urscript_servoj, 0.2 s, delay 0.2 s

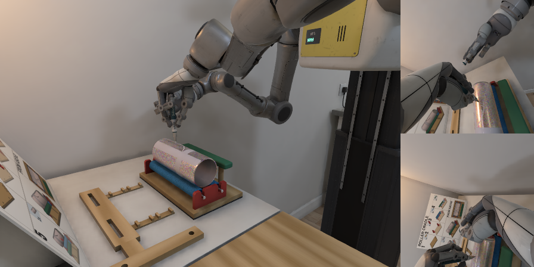R joints -8 16 -14 131 24 -50 107, 545 -163 210, 47 88 -5, 73 -42 -53, 4, tips 17 40 134, 26 60 135, 7 60 136, -11 46 60. L joints 72 37 -93 123 26 -62 72, 525 -56 184, 9 4 -100, -69 73 -4, 2, tips 17 -41 133, 26 -58 135, 6 -59 136, -11 -47 60. Torso joints 823. Base. Camera 633 617 351, -25 -93 -28, -97 26 1
servoj([-0.1385, 0.2857, -0.2440, 2.2931, 0.4188, -0.8757, 1.8759]) # right
rq_move(246) # right
set_thumb([0.017, 0.040, 0.134]) # right
set_index([0.026, 0.060, 0.135]) # right
set_middle([0.007, 0.060, 0.136]) # right
set_ring([-0.011, 0.046, 0.060]) # right
servoj([1.2618, 0.6396, -1.6305, 2.1428, 0.4590, -1.0786, 1.2480]) # left
rq_move(251) # left
set_thumb([0.017, -0.041, 0.133]) # left
set_index([0.026, -0.058, 0.135]) # left
set_middle([0.006, -0.059, 0.136]) # left
set_ring([-0.011, -0.047, 0.060]) # left
set_torso([0.823])
set_base([0.000, 0.000, 0.0000])

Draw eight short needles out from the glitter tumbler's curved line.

rq_move(255) # right
set_thumb([0.013, 0.048, 0.132]) # right
set_index([0.025, 0.057, 0.134]) # right
set_middle([0.007, 0.052, 0.132]) # right
servoj([1.2686, 0.6347, -1.6340, 2.1642, 0.4409, -1.1171, 1.2558]) # left
rq_move(255) # left
set_thumb([0.018, -0.049, 0.130]) # left
set_index([0.025, -0.053, 0.133]) # left
set_middle([0.006, -0.053, 0.133]) # left
set_base([0.000, 0.000, 0.0002])
